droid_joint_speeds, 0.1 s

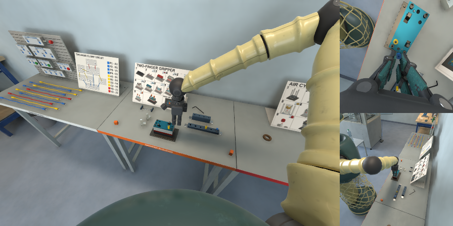R joints 124 31 44 120 106 54 -5, 624 -101 134, 0 0 -100, 97 -22 0, 12. Torso joints 705. Base. Head -6 45. Camera 131 -9 705, 70 -7 -71, -11 -99 0

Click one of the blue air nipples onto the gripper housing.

[-0.02, -0.03, 0.01, -0.01, 0.00, -0.01, 0.02, 1.00, 0.000, 0.000, 0.000, 0.00, 0.00, 0.00]
